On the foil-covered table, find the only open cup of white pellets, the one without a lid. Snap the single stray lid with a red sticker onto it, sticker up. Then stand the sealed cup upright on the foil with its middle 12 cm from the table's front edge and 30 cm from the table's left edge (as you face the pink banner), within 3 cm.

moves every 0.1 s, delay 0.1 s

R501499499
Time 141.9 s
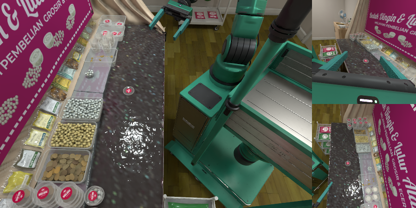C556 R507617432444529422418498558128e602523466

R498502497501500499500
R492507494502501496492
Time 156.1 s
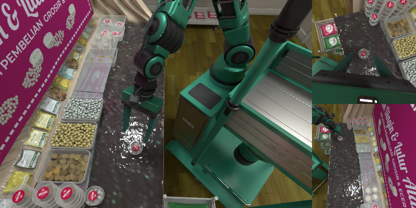C556 R481645315481591464411500546082e539522409

hold
hold
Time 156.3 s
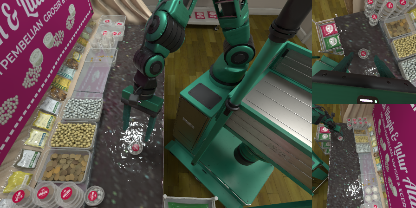C556 R481644315481591464411500546082e540521410

R501500500
hold
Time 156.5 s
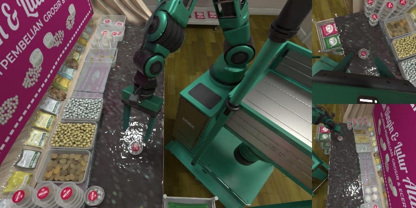C556 R481644315481591464411500546082e540521410

hold
hold
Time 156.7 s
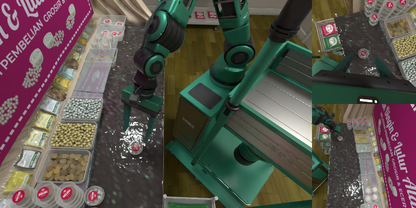C556 R481644315481591464411500546082e540521410

hold
hold
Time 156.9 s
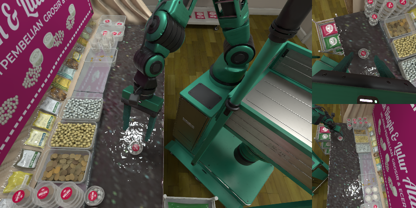C556 R481644315481591464411500546082e540521410

hold
hold
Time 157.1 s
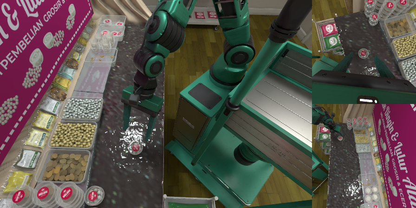C556 R481644315481591464411500546082e540521410

hold
hold
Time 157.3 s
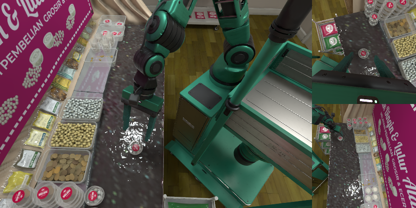C556 R481644315481591464411500546082e540521410

hold
hold
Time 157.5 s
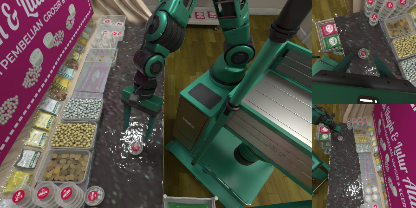C556 R481644315481591464411500546082e540521410

hold
hold
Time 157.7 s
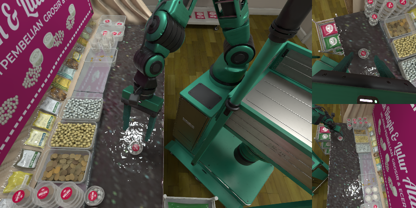C556 R481644315481591464411500546082e540521410

done
